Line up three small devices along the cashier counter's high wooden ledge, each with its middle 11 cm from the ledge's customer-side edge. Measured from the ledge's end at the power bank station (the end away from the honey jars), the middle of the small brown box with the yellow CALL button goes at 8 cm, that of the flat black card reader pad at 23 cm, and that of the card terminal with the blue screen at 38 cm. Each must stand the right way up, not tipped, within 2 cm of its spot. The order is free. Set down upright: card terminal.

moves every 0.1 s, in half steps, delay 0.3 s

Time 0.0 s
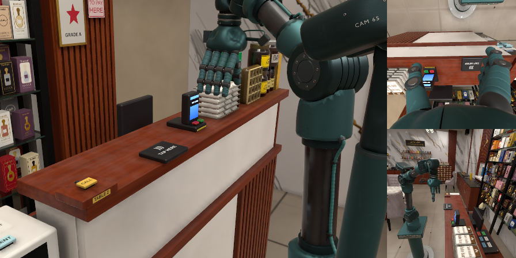C518 R523545489500600500449500414126t500425645i535573647m512573647r488573647l465573647

hold
Rt500503500i500496500m500496500r500496500l500496500
Rt500503501i500499500m500499500r500499500l500499500
R498502499t500511504i500496501m500496501r500496501l500496501
R496504499t500501500i500499500m500499500r500499500l500499500
R484516496t500505502i500498501m500498501r500498501l500498501
R469536493t500511503i500496501m500496501r500496501l500496501
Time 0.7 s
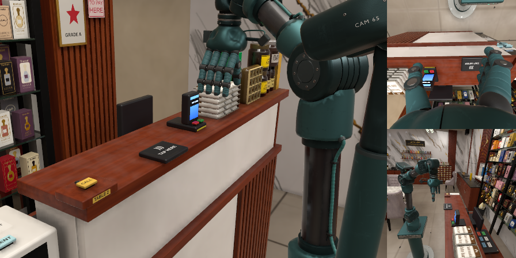C518 R523545489500600500449500414126t500427645i535571647m512571647r488571647l465571647

R447556489t500498498i500502499m500502499r500502499l500502499
R429570485t500502500i500499500m500499500r500499500l500499500
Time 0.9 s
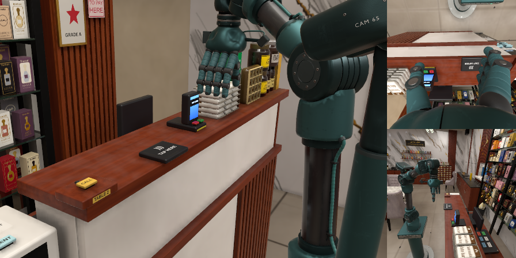C518 R522546489500600500449500414121t500430646i535570647m512570647r488570647l465570647

R419576483t500507502i500497501m500497501r500497501l500497501
R417578482t500497499i500501500m500501500r500501500l500501500
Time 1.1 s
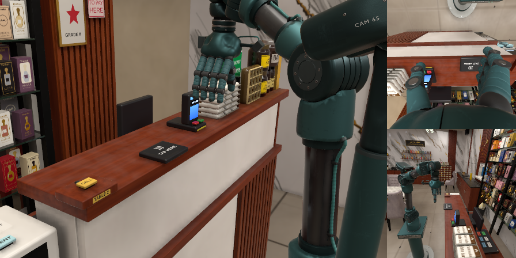C518 R518551488500600500449500414116t500434648i535568648m512568648r488568648l465568648

R417578482t500494497i500501499m500501499r500501499l500501499
R416576484
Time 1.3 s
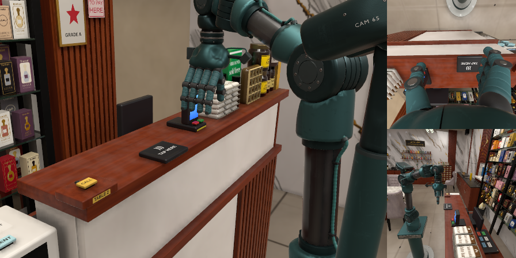C518 R510558486501600500449500414118t500433647i535569647m512569647r488569647l465569647

R423566485i500501499m500501499r500501499l500501499
R433556486
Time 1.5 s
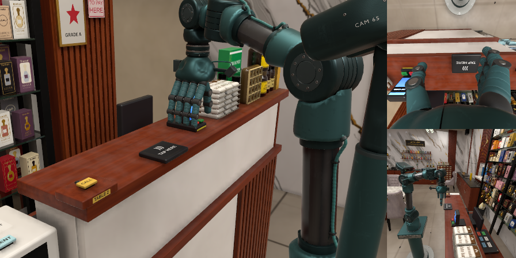C518 R502566484501600500448500414116t500434647i535568648m512568648r488568648l465568648

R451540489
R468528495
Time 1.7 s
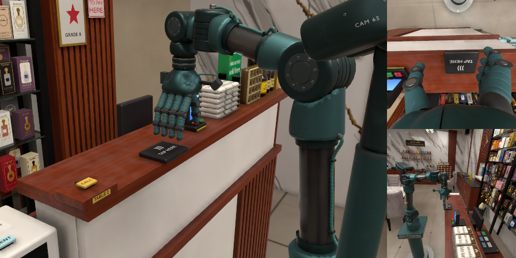C518 R493574483500600500449500414121t500430645i535569647m512569647r488569647l465569647

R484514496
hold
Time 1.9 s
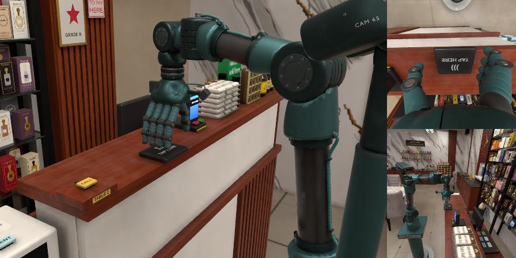C518 R486580481500600500448500414123t500428644i535570647m512570647r488570647l465570647

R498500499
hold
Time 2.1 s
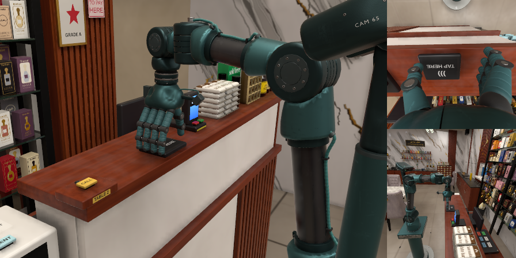C518 R484582481500600500448500414123t500428644i535570647m512570647r488570647l465570647

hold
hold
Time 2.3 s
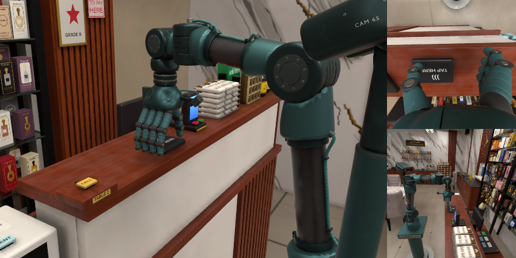C518 R484582481500600500448500414123t500428644i535570647m512570647r488570647l465570647

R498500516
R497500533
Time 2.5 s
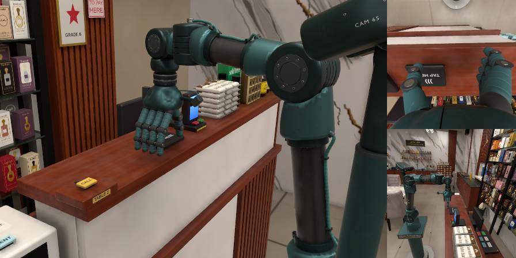C518 R484582480500600500449500414124t500428644i535570647m512570647r488570647l465570647

R493500555
R491500565
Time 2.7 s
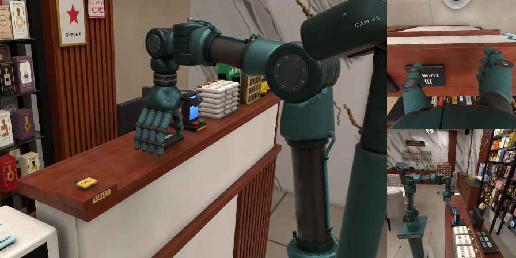C518 R484582481500600500449500414124t500428644i535570647m512570647r488570647l465570647

R492502557
R495500537
